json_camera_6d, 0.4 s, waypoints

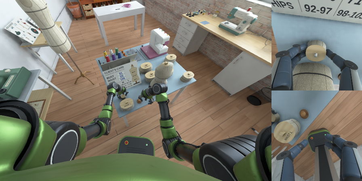R 84 90 784, 0 53 85, 96 22 -14, 45, tips 0 -32 146, 12 31 147, -12 30 147. L -138 61 1019, 1 53 85, 89 -40 24, 46, tips 0 31 144, 12 -32 147, -12 -33 146. Base. Camera 926, 0 -53 -85
{"right": {"position": [0.084, 0.090, 0.784], "rotation": [0.264, -0.818, 0.511, 0.964, 0.223, -0.142], "gripper": 0.045, "thumb": [0.000, -0.032, 0.146], "index": [0.012, 0.031, 0.147], "middle": [-0.012, 0.030, 0.147]}, "left": {"position": [-0.138, 0.061, 1.019], "rotation": [-0.465, -0.751, 0.469, 0.885, -0.398, 0.241], "gripper": 0.046, "thumb": [0.000, 0.031, 0.144], "index": [0.012, -0.032, 0.147], "middle": [-0.012, -0.033, 0.146]}, "base": [0.000, 0.000, 0.000]}

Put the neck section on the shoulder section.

{"right": {"position": [0.084, 0.090, 0.784], "rotation": [0.264, -0.818, 0.511, 0.964, 0.223, -0.141], "gripper": 0.046, "thumb": [0.000, -0.032, 0.146], "index": [0.012, 0.031, 0.147], "middle": [-0.012, 0.031, 0.147]}, "left": {"position": [-0.138, 0.049, 0.999], "rotation": [-0.465, -0.751, 0.469, 0.885, -0.397, 0.241], "gripper": 0.031, "thumb": [0.000, 0.002, 0.133], "index": [0.012, -0.008, 0.140], "middle": [-0.012, -0.007, 0.139]}, "base": [0.000, 0.000, 0.000]}
